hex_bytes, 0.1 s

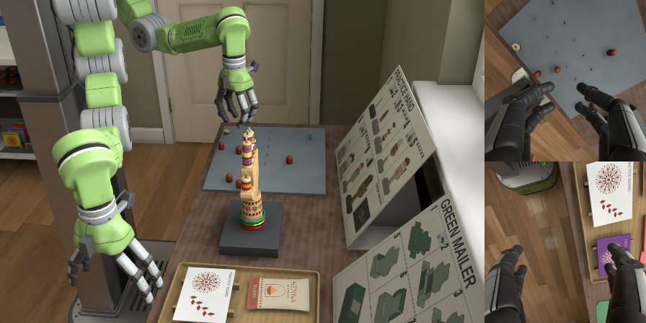R -251 636 639, 0 100 1, 94 1 -33, 126, tips 18 -74 147, 18 74 147, -18 74 147, -18 -74 147. L -43 631 1230, 0 100 -1, 73 -1 -68, 33, tips 19 25 147, 18 -24 147, -18 -25 147, -18 24 147. Base. Camera 771, -2 53 85, 100 5 0

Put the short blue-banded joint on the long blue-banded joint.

8008008008008008000008008008008008008008008008008008008008947248958057FD8A3BD0800800800800800800800800800800800800800800800
